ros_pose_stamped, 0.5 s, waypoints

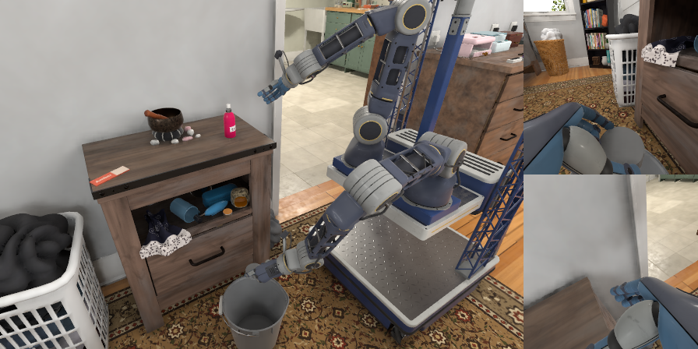R 496 -404 853, 76 -40 -52, -63 -67 -40, 81, tips 13 -10 103, 18 89 104, 3 90 105, -11 90 102. L 737 -56 387, 7 -69 -72, -99 -11 0, 36, tips 13 -6 105, 13 -71 105, 5 -38 53, -8 -36 48. Camera 1071 552 1205, -43 -73 -53, -86 51 0
right_pose: {position: {x: 0.4957, y: -0.4036, z: 0.8534}, orientation: {x: -0.771, y: 0.407, z: -0.491, w: 0.001}}
right_gripper: {position: 0.0806}
right_thumb: {thumb_x: 0.0125, thumb_y: -0.0103, thumb_z: 0.1033}
right_index: {index_x: 0.0178, index_y: 0.0890, index_z: 0.1043}
right_middle: {middle_x: 0.0033, middle_y: 0.0896, middle_z: 0.1053}
right_ring: {ring_x: -0.0106, ring_y: 0.0899, ring_z: 0.1022}
left_pose: {position: {x: 0.7370, y: -0.0557, z: 0.3873}, orientation: {x: 0.689, y: -0.619, z: 0.279, w: 0.252}}
left_gripper: {position: 0.0358}
left_thumb: {thumb_x: 0.0126, thumb_y: -0.0060, thumb_z: 0.1046}
left_index: {index_x: 0.0127, index_y: -0.0711, index_z: 0.1053}
left_middle: {middle_x: 0.0054, middle_y: -0.0377, middle_z: 0.0532}
left_ring: {ring_x: -0.0084, ring_y: -0.0356, ring_z: 0.0476}

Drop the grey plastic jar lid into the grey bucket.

right_pose: {position: {x: 0.4957, y: -0.4036, z: 0.8034}, orientation: {x: -0.771, y: 0.407, z: -0.491, w: 0.002}}
left_pose: {position: {x: 0.7370, y: -0.0557, z: 0.3373}, orientation: {x: 0.687, y: -0.622, z: 0.278, w: 0.252}}
left_gripper: {position: 0.0205}
left_thumb: {thumb_x: 0.0135, thumb_y: -0.0215, thumb_z: 0.1035}
left_index: {index_x: 0.0139, index_y: -0.0564, index_z: 0.1042}
left_middle: {middle_x: 0.0054, middle_y: -0.0378, middle_z: 0.0531}
left_ring: {ring_x: -0.0084, ring_y: -0.0349, ring_z: 0.0482}
